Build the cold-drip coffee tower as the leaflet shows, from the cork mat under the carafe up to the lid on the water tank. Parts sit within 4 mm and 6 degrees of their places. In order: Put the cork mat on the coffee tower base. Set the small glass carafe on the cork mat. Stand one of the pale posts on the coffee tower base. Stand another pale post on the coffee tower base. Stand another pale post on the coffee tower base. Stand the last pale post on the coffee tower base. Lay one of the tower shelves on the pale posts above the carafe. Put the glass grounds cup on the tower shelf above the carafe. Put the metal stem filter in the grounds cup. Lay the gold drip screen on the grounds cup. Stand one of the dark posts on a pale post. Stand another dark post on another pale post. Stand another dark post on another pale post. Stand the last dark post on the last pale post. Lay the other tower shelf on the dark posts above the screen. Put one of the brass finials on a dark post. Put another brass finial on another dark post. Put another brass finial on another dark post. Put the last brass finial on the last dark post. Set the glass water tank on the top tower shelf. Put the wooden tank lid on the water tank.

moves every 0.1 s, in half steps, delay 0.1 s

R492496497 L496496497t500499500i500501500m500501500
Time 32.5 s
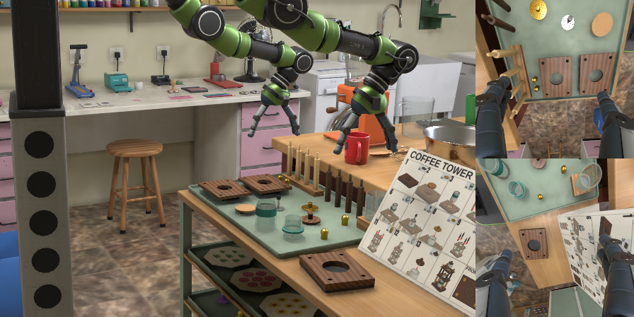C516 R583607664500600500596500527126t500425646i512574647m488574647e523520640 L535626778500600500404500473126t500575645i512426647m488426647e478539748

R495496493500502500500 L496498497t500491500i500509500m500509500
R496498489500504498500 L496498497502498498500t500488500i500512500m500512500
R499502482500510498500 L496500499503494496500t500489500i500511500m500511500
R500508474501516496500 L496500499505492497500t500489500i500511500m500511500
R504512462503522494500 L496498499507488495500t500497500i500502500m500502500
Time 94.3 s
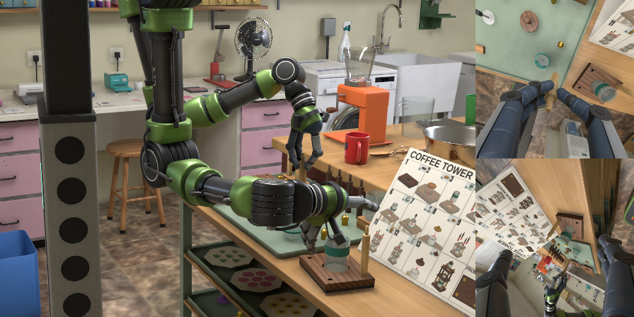C516 R553622569540562567416555499126t500425646i512574647m488574647e466600602 L547622673500600501561500421005t500510644i512490646m488485646e457598705

L505498381500516500500
L512496378500512500500
L518496375500510502500
L520498376502510502500
L520500376502510500500
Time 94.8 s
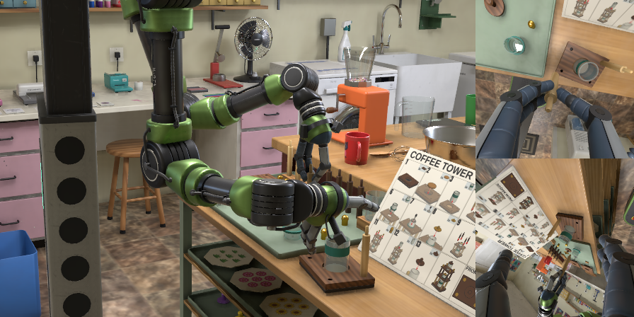C516 R553622569540562567416555499126t500425646i512574647m488574647e466600602 L549622647499600502551502414005t500510644i512491646m488485646e465594696

L518502375502510500500
L518502375502512500500
L521514384502510500500t500484492m500519491
L521538398500508500500
L518562424500506500500
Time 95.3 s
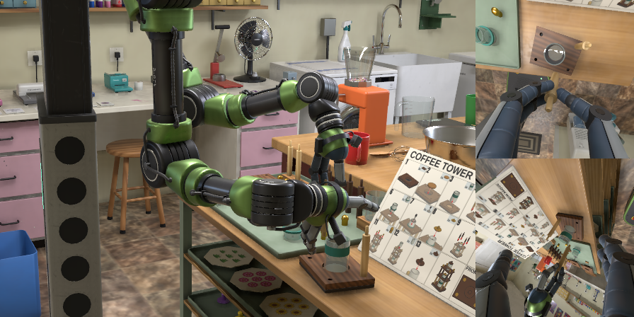C516 R553622569540562567416555499126t500425646i512574647m488574647e466600603 L554624620498600505545505411005t500510644i512491646m488486646e477586682

L511578455
L505576481
L501566494
L500550500
L500534502
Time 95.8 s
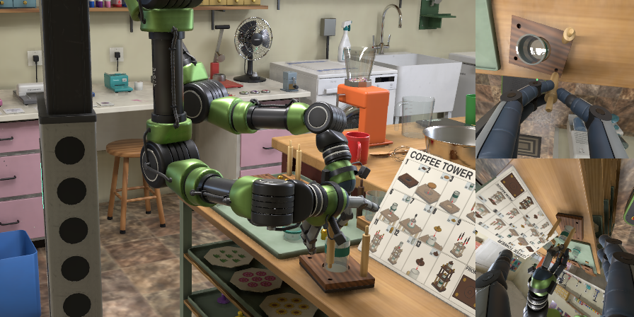C516 R553622570540562567416555499126t500425646i512574647m488574647e466600603 L557639611498600505543505410005t500510644i512491646m488486646e481582676

L500522502
hold
hold
hold
hold
hold
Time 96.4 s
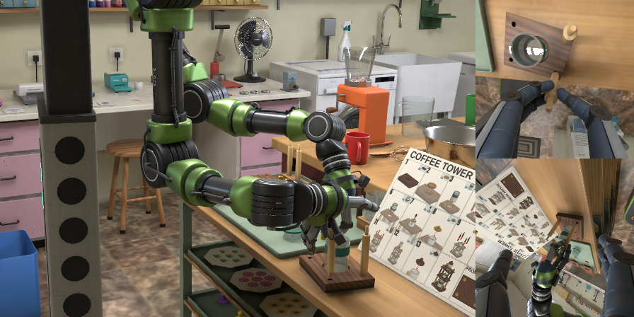C516 R553622569540562567416555499126t500425646i512574647m488574647e466600603 L557643611498600504543505410005t500510644i512491646m488486646e481582676

hold
hold
L497498504
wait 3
L500502500
L500504500
L502508500502500500500
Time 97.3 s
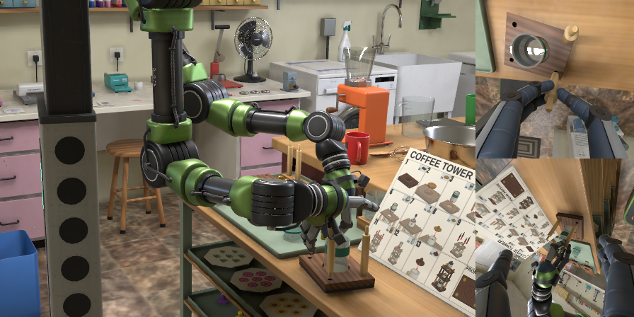C516 R553622569540562567416555499126t500425646i512574647m488574647e466600603 L557643612498600504543505410005t500510644i512491646m488486646e481582676

L500508502
L500506502
hold
hold
hold
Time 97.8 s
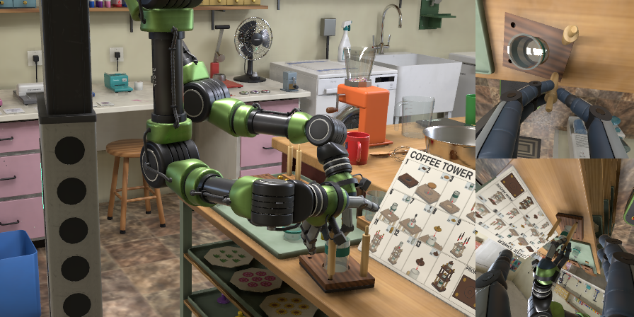C516 R553622569540562567416555499126t500425646i512574647m488574647e466600603 L558645612498600505543506410005t500510644i512491646m488486646e482581675

L496500501t500484493m500519491
L494502501
L494504501
L496506499
L496508499
L496510499
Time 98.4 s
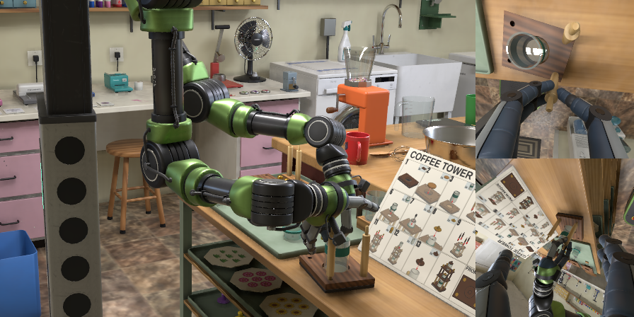C516 R553622569540562567416555499126t500425646i512574647m488574647e466600603 L557646611498600505543506410005t500510644i512491646m488486646e482581675

L498510500
L498510502
L500510502
L500508502
L500504502
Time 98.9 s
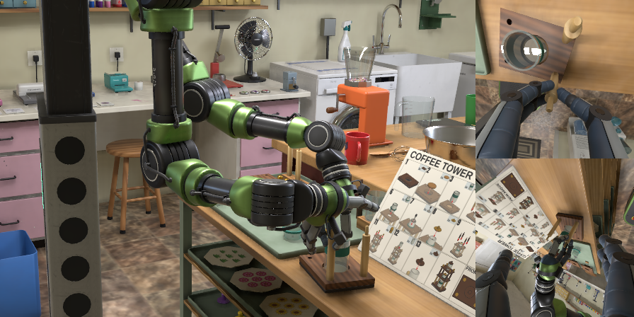C516 R553622569540562567416555499126t500425646i512574647m488574647e466600603 L557649611498600505543506410005t500510644i512491646m488486646e482581675

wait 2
L496502501t500492497i500506498m500510496
L496500501t500501500i500501500m500501500
Lt500501500i500499500m500499500
Lt500502500i500497500m500497500
Lt500503500i500496500m500496500
L498498502t500509500i500489500m500492500
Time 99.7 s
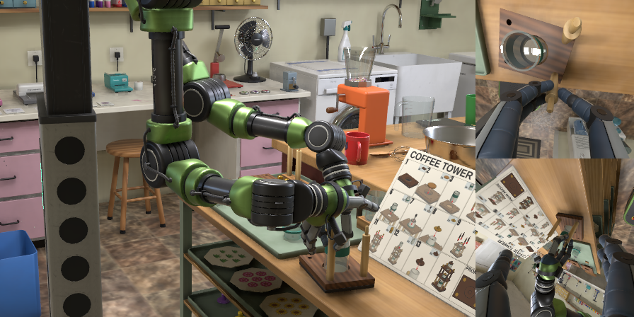C516 R553622569540562567416555499126t500425646i512574647m488574647e466600603 L557649611498600505543506410009t500513645i512490646m488483646e482581675

Lt500516500i500482500m500484500
Li500485500m500489500
Li500491500m500496500
L498496502
L496488501i500499501
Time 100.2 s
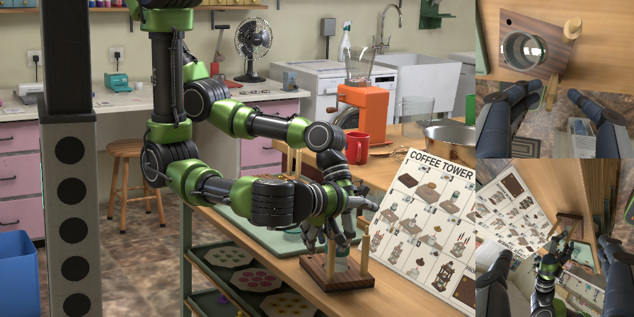C516 R553622569540562567416555499126t500425646i512574647m488574647e466600603 L557649611498600505543506410041t500529645i512472646m488470646e482581675

L496478501
L496458501
L493442503
L495424503
L496420512
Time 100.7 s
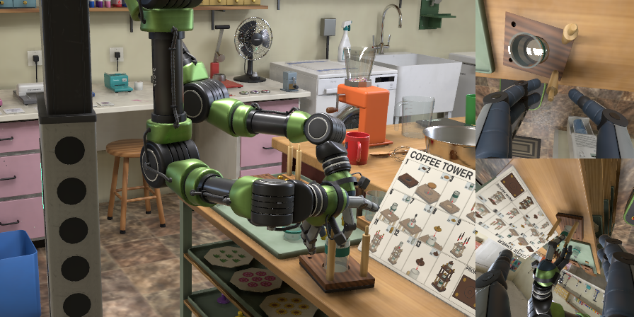C516 R553622569540562567416555499126t500425646i512574647m488574647e466600603 L557643611498600505543506410041t500530645i512471647m488471646e481582676

L498434538500494500500
L496458572500490500500
L495480603500486500500
L495492619500486500500
L494496623500484500500
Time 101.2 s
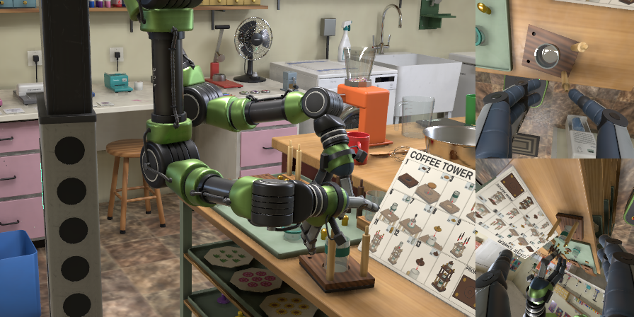C516 R553622569540562567416555499126t500425646i512574647m488574647e466600603 L557631621498600505547505412041t500530645i512471647m488471646e478586681

L495494621500484500500
L495494619498484500500
L495496619498484500500
L495500621500484498500
L495500621500484498500
